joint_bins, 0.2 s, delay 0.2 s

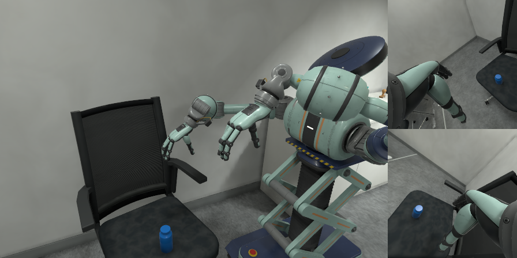R joints 81 39 -63 97 -126 91 -127, 631 -194 854, -1 -1 -100, 100 -6 -1, 96, tips 15 -12 123, 21 106 124, 4 106 125, -13 107 122. L joints 131 37 -101 91 93 -81 54, 579 161 1049, 0 0 -100, -100 0 0, 96, tips 15 12 123, 21 -106 124, 4 -106 125, -13 -107 122. Torso joints 181. Camera 947 677 1388, -37 -84 -41, -91 40 0

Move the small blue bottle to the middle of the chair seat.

123 110 120 105 117 115 131 255 128 128 128 128 128 128 128 128 128 128 128 128 128 128 128 128 128 128 128 255 128 128 128 128 128 128 128 128 128 128 128 128 128
